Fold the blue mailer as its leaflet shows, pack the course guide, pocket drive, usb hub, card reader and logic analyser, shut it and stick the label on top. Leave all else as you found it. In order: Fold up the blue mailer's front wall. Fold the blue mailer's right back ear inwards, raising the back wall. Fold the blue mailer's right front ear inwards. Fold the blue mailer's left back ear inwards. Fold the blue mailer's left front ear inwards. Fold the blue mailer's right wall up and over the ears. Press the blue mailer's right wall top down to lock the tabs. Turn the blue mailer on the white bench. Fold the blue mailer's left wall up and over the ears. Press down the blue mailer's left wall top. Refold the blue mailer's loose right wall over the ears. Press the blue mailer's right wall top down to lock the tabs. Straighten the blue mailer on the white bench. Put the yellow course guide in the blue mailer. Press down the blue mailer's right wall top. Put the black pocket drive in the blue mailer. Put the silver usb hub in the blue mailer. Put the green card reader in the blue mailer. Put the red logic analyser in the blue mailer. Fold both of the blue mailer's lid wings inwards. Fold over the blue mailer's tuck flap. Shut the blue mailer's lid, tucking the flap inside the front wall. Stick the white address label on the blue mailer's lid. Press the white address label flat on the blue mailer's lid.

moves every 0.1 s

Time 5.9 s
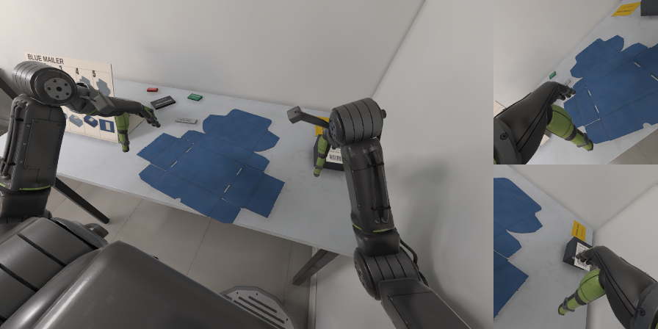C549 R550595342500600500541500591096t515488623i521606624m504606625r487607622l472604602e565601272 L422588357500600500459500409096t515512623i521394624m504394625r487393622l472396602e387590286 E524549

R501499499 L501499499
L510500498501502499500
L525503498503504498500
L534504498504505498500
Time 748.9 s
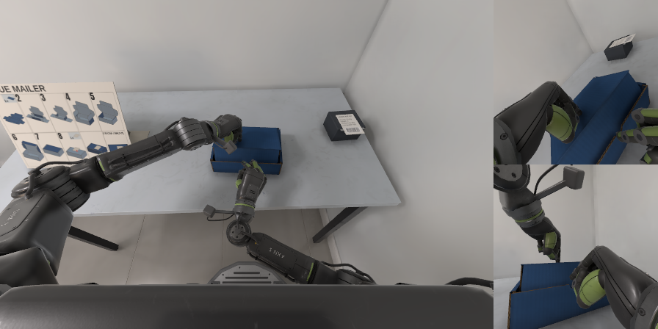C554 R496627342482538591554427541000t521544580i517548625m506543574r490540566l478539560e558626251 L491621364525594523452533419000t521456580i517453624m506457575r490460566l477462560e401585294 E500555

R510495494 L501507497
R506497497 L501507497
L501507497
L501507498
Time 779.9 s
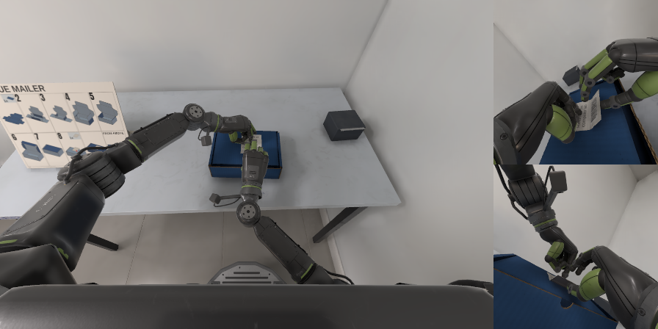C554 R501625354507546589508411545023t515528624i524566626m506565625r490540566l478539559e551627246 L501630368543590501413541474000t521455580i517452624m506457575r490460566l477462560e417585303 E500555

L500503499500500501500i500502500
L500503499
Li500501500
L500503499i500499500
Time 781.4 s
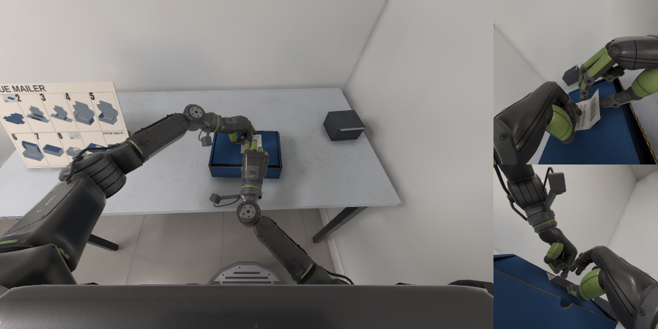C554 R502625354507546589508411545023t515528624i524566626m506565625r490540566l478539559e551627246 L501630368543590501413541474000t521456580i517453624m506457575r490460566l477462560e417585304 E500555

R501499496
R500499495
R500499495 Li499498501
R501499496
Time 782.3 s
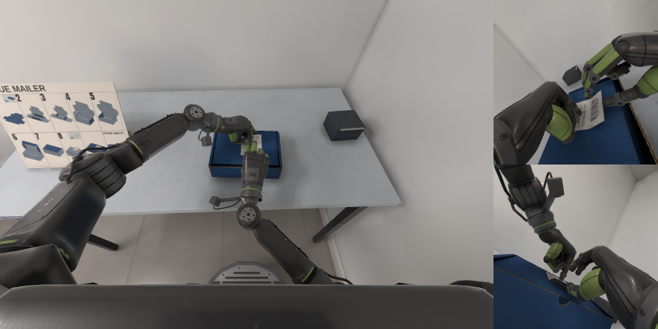C554 R502625352507545589508411545023t515528624i524566626m506565625r490540566l478539559e551627245 L501630368543590501413541474000t521455580i517452625m506457575r490460566l477462560e417585304 E500555

hold
R501499500
Li499499500
hold
hold
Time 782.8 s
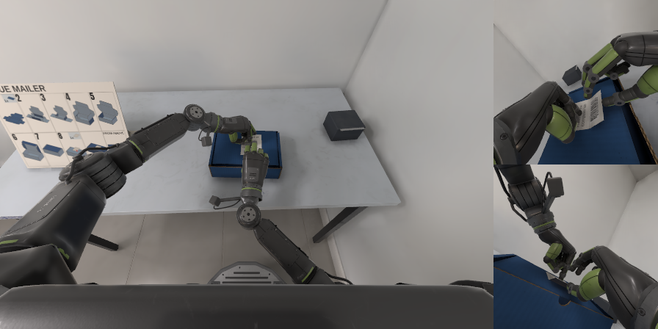C554 R502624352507545589508411545023t515528624i524566626m506565625r490540566l478539559e551627245 L501630368543590501413541474000t521456580i517453624m506457575r490460566l477462560e417585304 E500555

R500499494 Li499497501
R500498489
R500497487
R502495487
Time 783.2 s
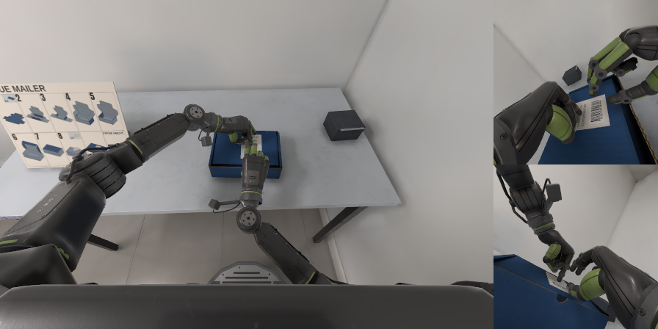C554 R501624349507545589508411545023t515528624i524566626m506565625r490540566l478539559e552627242 L501630368543590501413541474000t521456580i517452625m506457575r490460566l477462560e417585304 E500555

R512490486e511501489
R523483487
R531483490500499500500e531498492
R534485493500497501500 Li499499500
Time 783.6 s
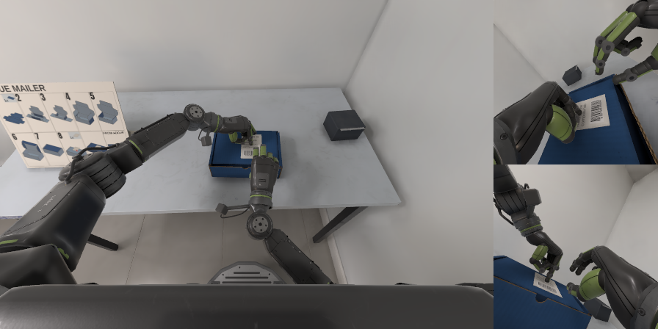C554 R509618344507546589508411545023t515528624i524566626m506565625r490540566l478539559e560627237 L501630368543590501413541474000t521455580i517452625m506457575r490460566l477462560e417585304 E500555

R536487495500497500500
R535488495500497500500
R534487496501497500500 Li499500500
R534487499501496500500 Li499499500
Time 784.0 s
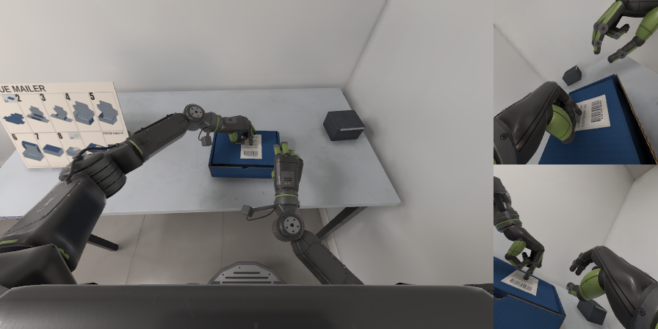C554 R524613342502546589506411545023t515528624i524566626m506565625r490540566l478539559e575624234 L501630368543590501413541474000t521455580i517452624m506457575r490460566l477462560e417585304 E500555

R535489501500496500500
R535491503500496500500
R535491503500496500500
R532491503500497500500
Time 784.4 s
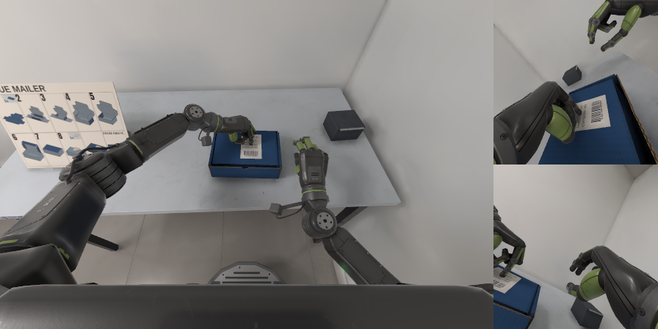C554 R538609343496546589503411546023t515528624i524566626m506565625r490540566l478539559e590618232 L501630368543590501413541474000t521455580i517452624m506457575r490460566l477462560e417585304 E500555

R520494502e522487501
hold
R500499500 Li499500500
R499499499500500500500 Li500501500
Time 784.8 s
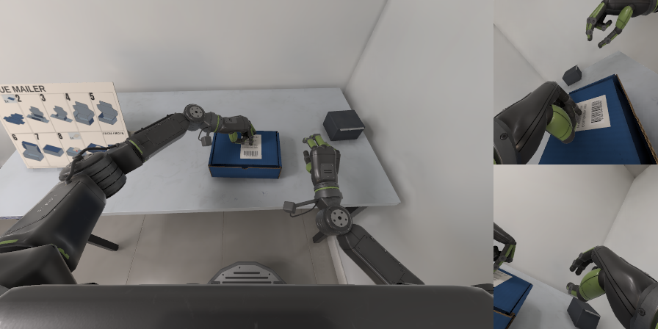C554 R543608344495546589503411546023t515528624i524566626m506565625r490540566l478539559e596614233 L501630368543591501413541474000t521455580i517452624m506457575r490460566l477462560e417585304 E500555

Li500502499
L500503499i500503499
L499498498
L499492496i501504499
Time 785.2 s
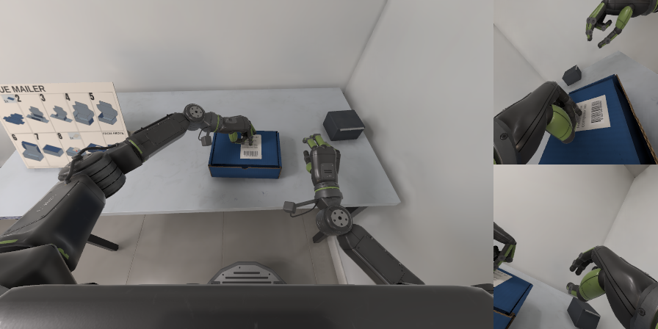C554 R543608344495546589503411546023t515528624i524566626m506565625r490540566l478539559e596614232 L500630368542591501412541474000t521455580i518454624m506457575r490460566l477462560e417585304 E500555

L503490487i501505498
L508492477i500499501
L511499472i499498501e487499495
L511504474i499496502
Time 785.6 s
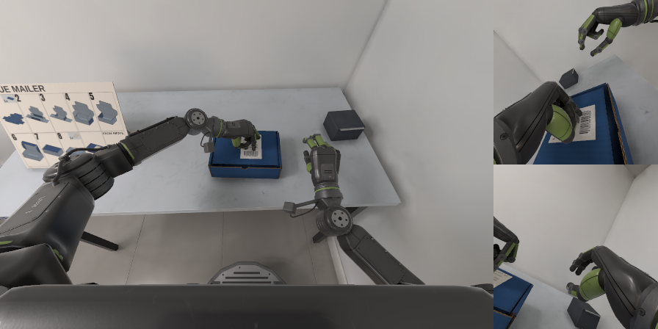C554 R543608344495546589503411546023t515528624i524566626m506565625r490540566l478539559e596614232 L504628359542591501412541474000t521455580i517454624m506457575r490460566l477462560e411583302 E500555

L507506484
L502507494
L499506500
L499505501
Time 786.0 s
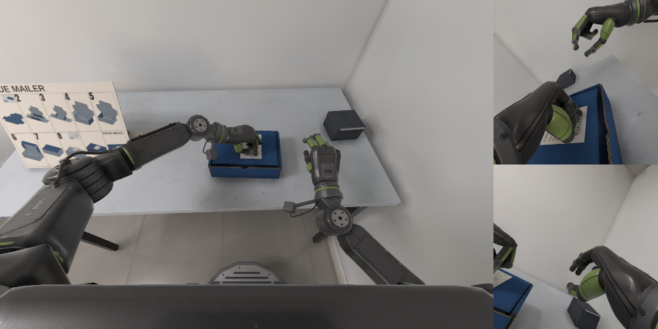C554 R543608344495546589503411546023t515528624i524566626m506565625r490540566l478539559e596614233 L505630357542591501413541474000t521456580i517454624m506457575r490460566l477462560e411585301 E500555

L499505500i500498501
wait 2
Li499498501
hold
L500503499
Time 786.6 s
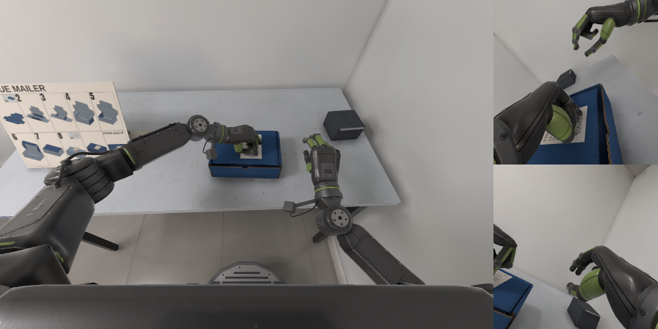C554 R543608344495546589503411546023t515528624i524566626m506565625r490540566l478539559e596614233 L505631357543590501413541474000t521456580i517453624m506457575r490460566l477462560e411585301 E500555

L500498499
L498492499i499497501
L491489500
L482491499i500499500
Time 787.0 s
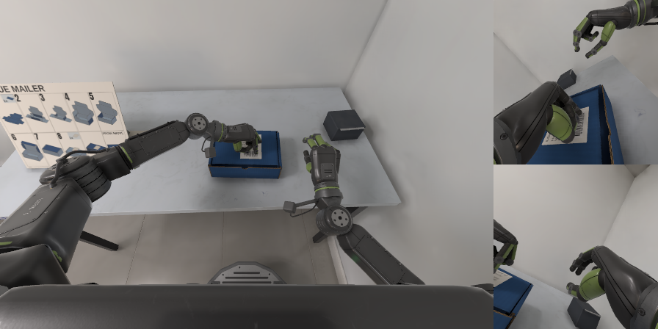C554 R543608344495546589503411546023t515528624i524566626m506565625r490540566l478539559e596614232 L504628357542591501413541474000t521455580i517451625m506457575r490460566l477462560e409584300 E500555

L477497499i500501500e486497494
L478503499
L486507500
L495508500
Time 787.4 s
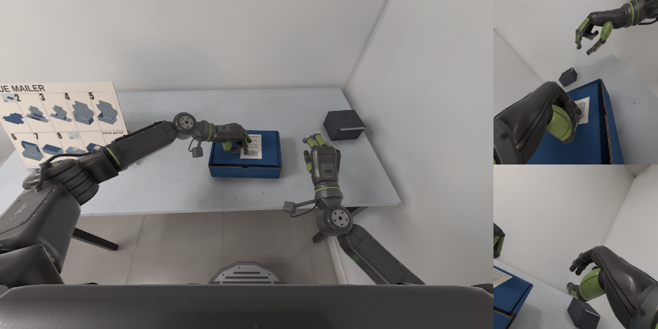C554 R544608344495546589503411546023t515528624i524566626m506565625r490540566l478539559e596614233 L496629357542591501413541474000t521455580i517452625m506457575r490460566l477462560e405584298 E500555

L500506499
L501504499i500501500
L500504499
hold
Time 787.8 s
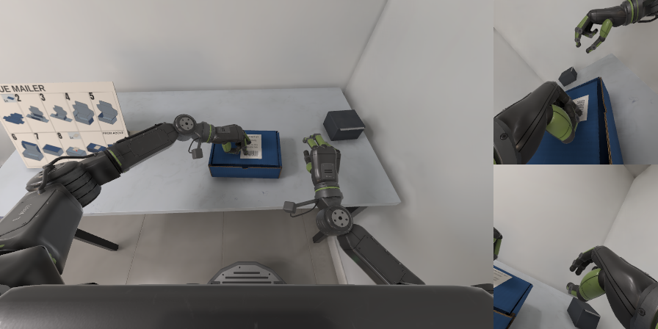C554 R543608344495546589503411546023t515528624i524566626m506565625r490540566l478539559e596614233 L496630357542591501413541474000t521455580i517453624m506457575r490460566l477462560e405585298 E500555

L500504499
Li500499500
hold
Li500498501
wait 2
L500498498
L500492500i499498501
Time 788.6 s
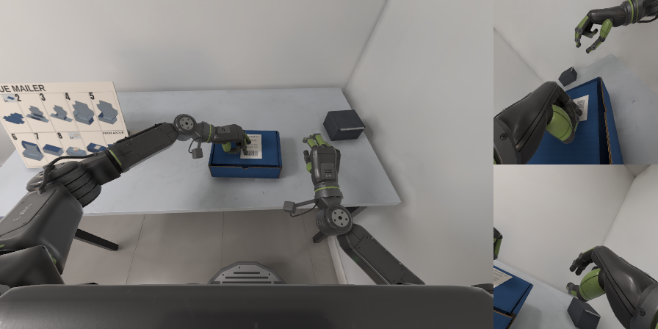C554 R543608344495546589503411546023t515528624i524566626m506565625r490540566l478539559e596614233 L496630357542591501413541474000t521456580i518452625m506457575r490460566l477462560e405585298 E500555

L501488517
L501489535i499500500
L502496544i500501500e539494522
L502502543
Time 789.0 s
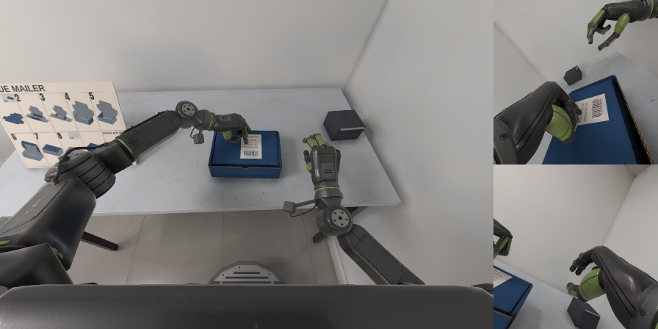C554 R544608344495546589503411546023t515528624i524566626m506565625r490540566l478539559e596614233 L496627370542591500413541474000t521455580i517451625m506457575r490460566l477462560e415583304 E500555

L501505526
L499507508
L498506500
L498505498
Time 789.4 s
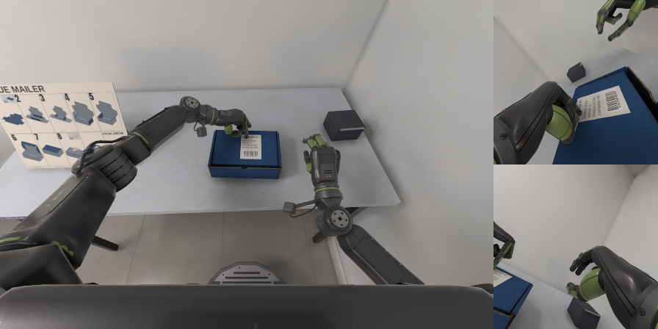C554 R543608344495546589503411546023t515528624i524566626m506565625r490540566l478539559e596614232 L496630377542591500413541474000t521455580i517452625m506457575r490460566l477462560e423583307 E500555

hold
hold
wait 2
Li500501500
L500502499i500502500
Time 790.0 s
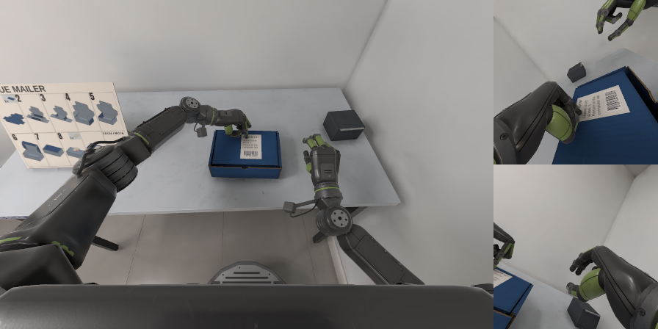C554 R543608344495546589503411546023t515528624i524566626m506565625r490540566l478539559e596614233 L496630377542591501413541474000t521455580i517452625m506457575r490460566l477462560e423583307 E500555

L500497498
L501491498
L509488498i500499500
L518490498i500499501
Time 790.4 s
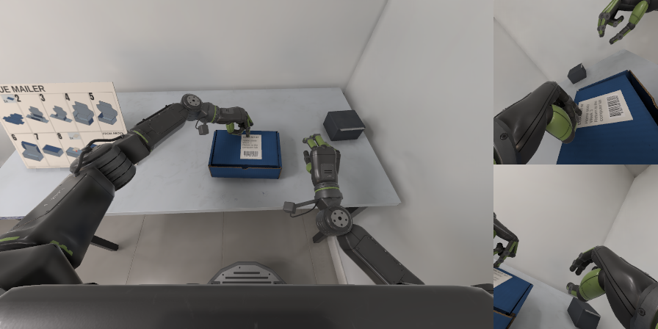C554 R543608344495546589503411546023t515528624i524566626m506565625r490540566l478539559e596614232 L499627376542591501413541474000t521455580i517452624m506457575r490460566l477462560e423582307 E500555

L522498497
L519504498
L511507499
L503506499
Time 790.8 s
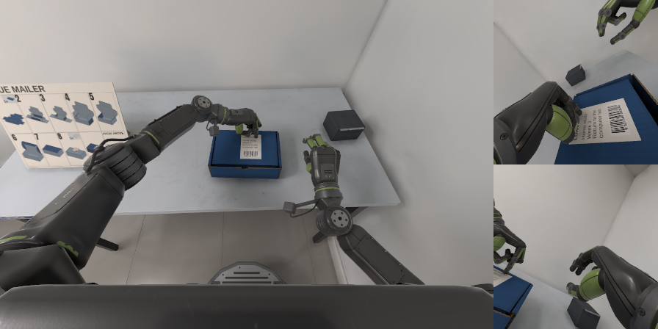C554 R543608344495546589503411546023t515528624i524566626m506565625r490540566l478539559e596614232 L505629376542591500412541474000t521455580i517452625m506457575r490460566l477462560e428582308 E500555

L499506499
L498505499
Li500501500
L499503499
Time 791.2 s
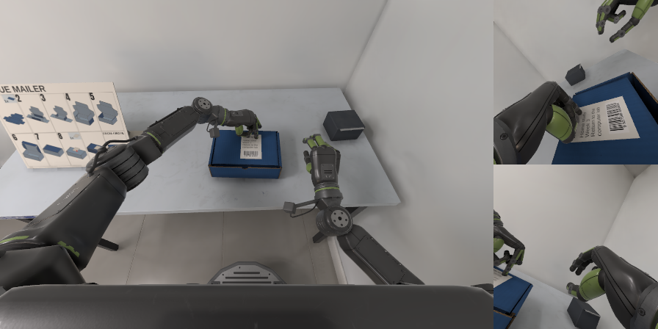C554 R543608344495546589503411546023t515528624i524566626m506565625r490540566l478539559e596614233 L506630376542591501413541474000t521455580i517452625m506457575r490460566l477462560e429583308 E500555

hold
L499503499
hold
hold
R500496499t500488500i500512500m500513500 L499492498i499500500e494494502
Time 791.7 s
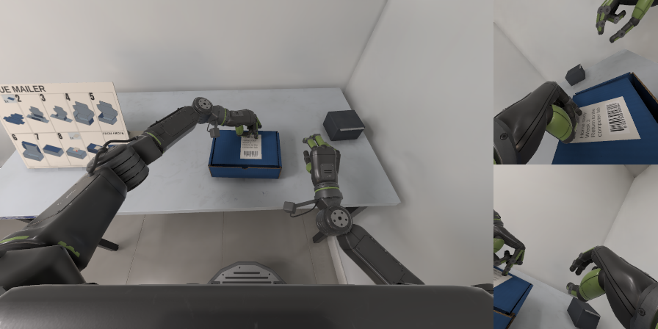C554 R543608344495546589503411546024t515527624i524566626m506566625r490540566l478539559e596614233 L506630376542591501413541474000t521456580i517453624m506457575r490460566l477462560e429583308 E500555

R500494499t500476500i500524500m500524500 L497480498500499500500
R500492499t500467500i500533500m500533500 L490470495500495499500i500499500
R499492498t501474499i500525499m500528500 L481467490500491499500
R499492498t501483498 L475465488499489499500
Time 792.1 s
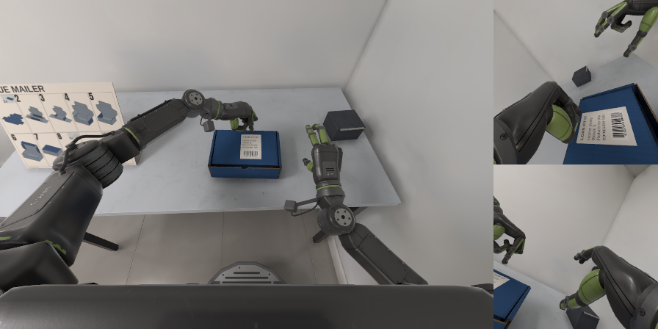C554 R544605343495546589503411546094t515493624i524601626m506603626r490540566l478539559e597614233 L500618374542590505416541466000t521456580i518454624m506457575r490460566l477462560e417579306 E500555

R499492499i500506498 L473466487499489498500e455478488
R499492500 L470474485500489498500
R499493500 L466481483499488499500i500498501
R500493499 L466485481499489499500
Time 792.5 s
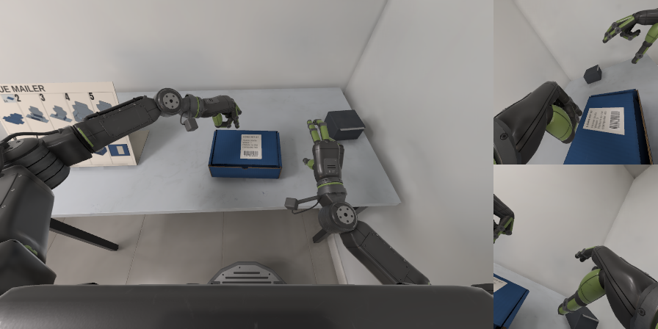C554 R544602344495546589503411546096t515488623i524606624m506606625r490540566l478539559e597613234 L487608368543590511424542451000t521456580i518454624m506457575r490460566l477462560e398570300 E500555

R500493499 L466486481499489498500
R500493499 L466487480499489498500
R500493499 L465487479499489499500
R500493499 L466486479500489499500
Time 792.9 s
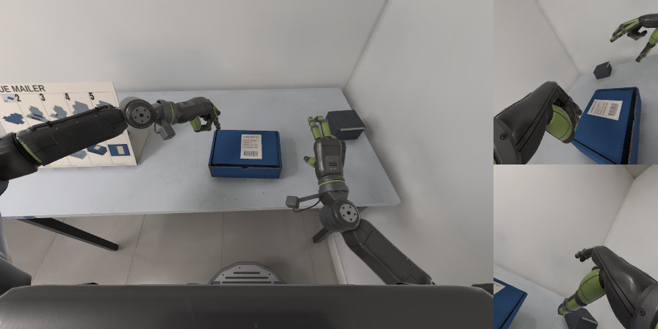C554 R544600344495546589502411546096t515488623i524606624m506606625r490540566l478539559e598613235 L472603360542589518434544439000t521456580i518452625m506457575r490460566l477462560e383562288 E500555

R500494499 L466487480499489499500e474480469
R500494499 L466487481499489499500
R501494499 L469487483499489499500
R501495499 L481492488499493499500
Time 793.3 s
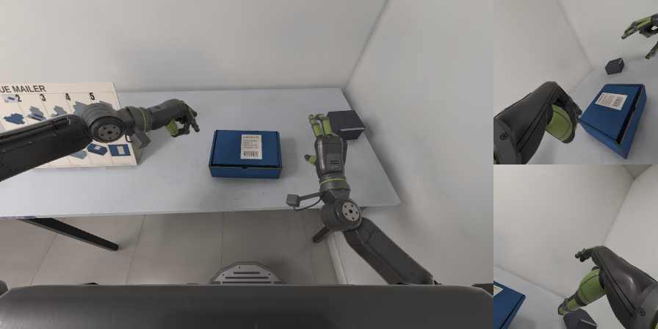C554 R544598344495546589502411546096t515488623i524606624m506606625r490540566l478539559e599612237 L459598353540588524445544429000t521456580i518452625m506457575r490460566l477462560e373556274 E500555

L494496495
hold
hold
hold
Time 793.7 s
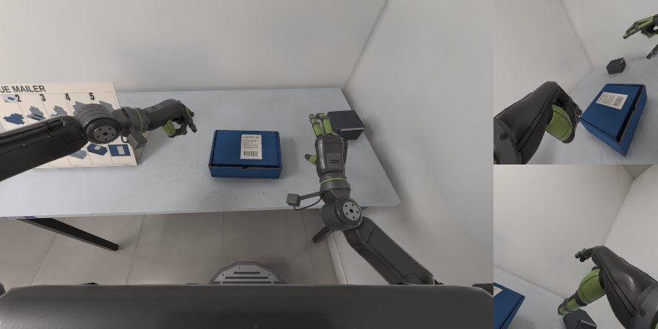C554 R544598344495546589502411546096t515488623i524606624m506606625r490540566l478539559e599612237 L458598353541588524446544428000t521456580i518452625m506457575r490460566l477462560e371556272 E500555

hold
hold
R500499498
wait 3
R500499499
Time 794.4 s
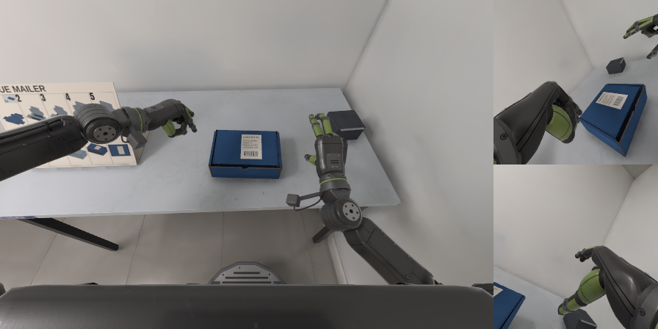C554 R544598344495546589502411546096t515488623i524606624m506606625r490540566l478539559e599612237 L458598353540588524446544429000t521456580i518452625m506457575r490460566l477462560e372555272 E500555

hold
Lt500500508i499491503m500500504r500500501
Lt498509529i499474505m499499520r500501513l501501505
Lt496533542i501454502m498478541r499493537l501499526
Lt495551532i503455498m498445543r497456552l497475545
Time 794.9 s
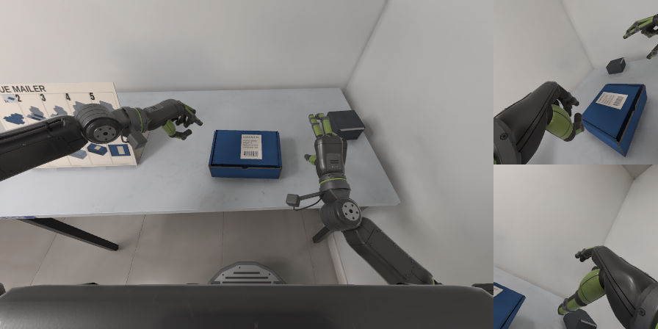C554 R543598344495546589502411546096t515488623i524606624m506606625r490540566l478539559e599612237 L458598353540588524446544429029t517475619i517417629m505445609r489458595l479463579e372556272 E500555

Lt497544513i503473497m499448527r498439539l493440536
Lt499526500i503485496m500466507r499450515l494444516
Lt500511498m500483500r500477500l499464497
Lr500488498l501487495
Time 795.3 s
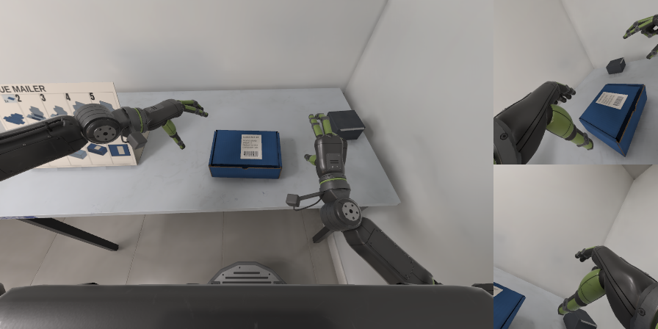C554 R543598344495546589503411546096t515488623i524606624m506606625r490540566l478539559e599612237 L458598353540588524446544429096t515512623i521395624m504396626r488399623l472401605e372555272 E500555

Ll501492496
hold
hold
hold
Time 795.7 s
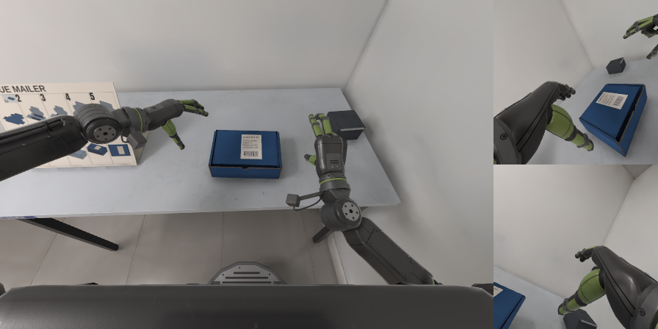C554 R543598344495546589502411546096t515488623i524606624m506606625r490540566l478539559e599612237 L458598353540588524446544429096t515513623i521394624m504394626r488393622l472396602e372555272 E500555

hold
hold
hold
hold
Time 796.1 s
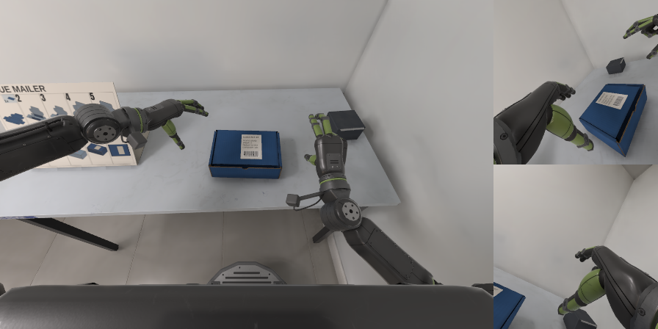C554 R543598344495546589502411546096t515488623i524606624m506606625r490540566l478539559e599612237 L458598353540588524446544429096t515513623i521394624m504394626r488393622l472396602e372555272 E500555

hold
hold
hold
hold
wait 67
done
